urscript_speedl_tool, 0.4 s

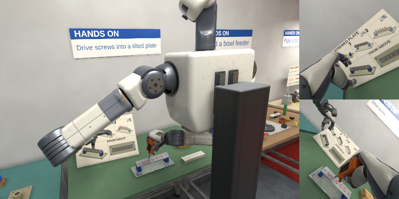R -14 497 861, -23 87 45, -57 -49 66, 36, tips 12 23 124, 21 72 126, 4 75 126, -12 62 120, -28 68 109. L -374 505 943, -16 91 40, 32 43 -85, 50, tips 15 -14 124, 23 -79 126, 6 -79 125, -10 -40 66, -21 -39 59. Base. Camera 701, -1 26 97, 100 5 0

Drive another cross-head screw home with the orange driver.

speedl(in_tool([0.000, -0.001, 0.004, -0.01, 0.00, 0.02]), a=5) # right
rq_move(200) # right
set_thumb([0.000, 0.000, 0.000]) # right
set_index([0.000, 0.000, 0.000]) # right
set_middle([0.000, 0.000, 0.000]) # right
set_ring([0.000, 0.000, 0.000]) # right
set_little([0.000, 0.000, 0.000]) # right
speedl(in_tool([0.000, 0.000, 0.000, 0.00, 0.00, 0.00]), a=5) # left
rq_move(122) # left
set_thumb([0.000, 0.000, 0.000]) # left
set_index([0.000, 0.000, 0.000]) # left
set_middle([0.000, 0.000, 0.000]) # left
set_ring([0.000, 0.000, 0.000]) # left
set_little([0.000, 0.000, 0.000]) # left
set_base([0.000, 0.000, 0.000])
